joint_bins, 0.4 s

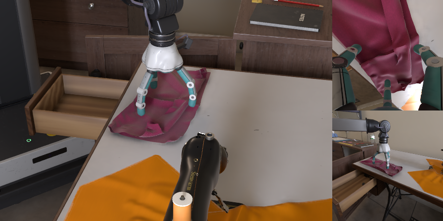R joints -5 237 238 0 -90 20, 962 82 788, 0 -1 -100, 97 -26 1, 127, tips 0 -72 147, 62 36 147, -62 35 147. Torso joints 554. Camera 1883 -503 1458, -71 46 -54, 54 84 0

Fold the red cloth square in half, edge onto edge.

128 128 128 128 128 128 228 128 129 128 128 128 128 128 128 128 150
